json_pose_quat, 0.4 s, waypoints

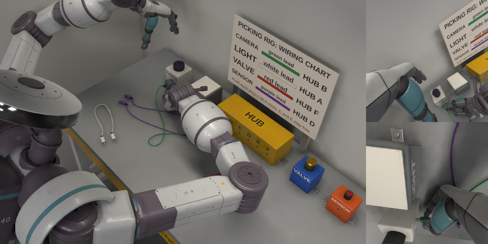R 750 243 43, 41 91 -9, -19 -1 -98, 0, tips 20 43 153, 25 70 155, 9 56 78. L 723 242 305, 0 0 -100, -100 0 0, 119, tips 22 14 152, 30 -130 154, 6 -130 154. Base. Camera -36 -740 1209, 45 50 -74, 75 -66 0
{"right": {"position": [0.750, 0.243, 0.043], "rotation": [0.669, -0.706, 0.216, -0.087], "gripper": 0.000, "thumb": [0.020, 0.043, 0.153], "index": [0.025, 0.070, 0.155], "middle": [0.009, 0.056, 0.078]}, "left": {"position": [0.723, 0.242, 0.305], "rotation": [0.000, -0.707, 0.707, 0.000], "gripper": 0.119, "thumb": [0.022, 0.014, 0.152], "index": [0.030, -0.130, 0.154], "middle": [0.006, -0.130, 0.154]}, "base": [0.000, 0.000, 0.000]}

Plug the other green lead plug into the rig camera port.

{"right": {"position": [0.752, 0.242, 0.041], "thumb": [0.025, 0.058, 0.148], "index": [0.027, 0.055, 0.149]}}
